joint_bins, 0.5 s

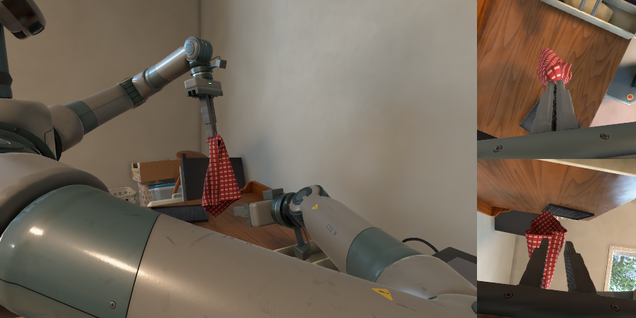R joints 74 52 -83 119 -54 28 -51, 528 -21 164, 4 94 -33, -100 5 0, 26. L joints 114 45 -81 107 114 -97 5, 542 193 343, 9 -19 -98, -89 -47 0, 2. Torso joints 580. Base. Camera 158 -584 423, 52 84 -18, 85 -52 2

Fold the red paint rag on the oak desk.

129 123 120 130 118 112 138 52 137 128 119 137 124 133 185 0 129 128 128 128
